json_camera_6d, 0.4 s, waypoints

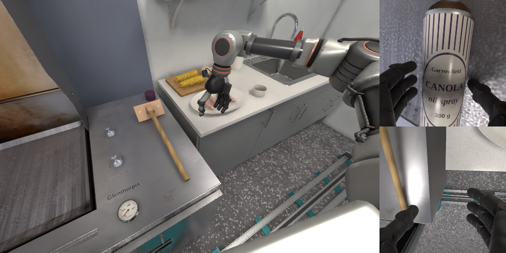R 86 -68 600, -11 76 64, 83 -29 49, 75, tips 0 -47 145, 23 45 147, 0 46 147, -23 46 147. L -1054 434 317, -44 68 58, 76 -6 65, 78, tips 0 48 145, 23 -48 146, 0 -48 147, -23 -48 146. Base. Camera 683, 0 -71 -71
{"right": {"position": [0.086, -0.068, 0.600], "rotation": [-0.554, -0.585, 0.593, 0.825, -0.289, 0.485], "gripper": 0.075, "thumb": [0.000, -0.047, 0.145], "index": [0.023, 0.045, 0.147], "middle": [0.000, 0.046, 0.147], "ring": [-0.023, 0.046, 0.147]}, "left": {"position": [-1.054, 0.434, 0.317], "rotation": [-0.473, -0.728, 0.496, 0.762, -0.055, 0.645], "gripper": 0.078, "thumb": [0.000, 0.048, 0.145], "index": [0.023, -0.048, 0.146], "middle": [0.000, -0.048, 0.147], "ring": [-0.023, -0.048, 0.146]}, "base": [0.000, 0.000, 0.000]}

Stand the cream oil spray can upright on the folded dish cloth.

{"right": {"position": [0.085, -0.068, 0.600], "rotation": [-0.554, -0.585, 0.593, 0.825, -0.290, 0.485], "gripper": 0.075, "thumb": [0.000, -0.047, 0.145], "index": [0.023, 0.045, 0.147], "middle": [0.000, 0.046, 0.147], "ring": [-0.023, 0.046, 0.147]}, "left": {"position": [-1.055, 0.435, 0.318], "rotation": [-0.473, -0.727, 0.497, 0.760, -0.052, 0.647], "gripper": 0.061, "thumb": [0.000, 0.039, 0.145], "index": [0.023, -0.037, 0.146], "middle": [0.000, -0.038, 0.147], "ring": [-0.023, -0.036, 0.146]}, "base": [0.000, 0.000, 0.000]}
